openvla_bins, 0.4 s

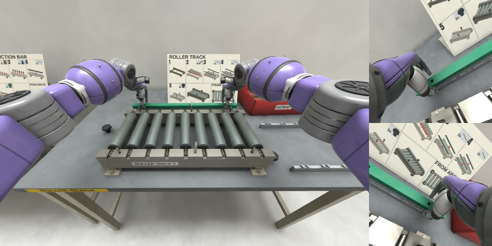R 212 -105 651, 0 78 63, -1 -63 78, 27, tips 15 18 125, 15 75 125, 7 44 74, -10 41 66. L -208 -103 648, 0 78 62, 1 62 -78, 26, tips 15 -18 124, 15 -76 125, 7 -43 74, -10 -40 66. Base. Head 0 39. Camera 1201, 0 -78 -63

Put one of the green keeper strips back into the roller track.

128 130 130 128 128 128 69 128 128 128 128 128 128 128 128 128 128 128 128 128 130 130 128 128 128 70 128 128 128 128 128 128 128 128 128 128 128 128 128 128 128 128 128
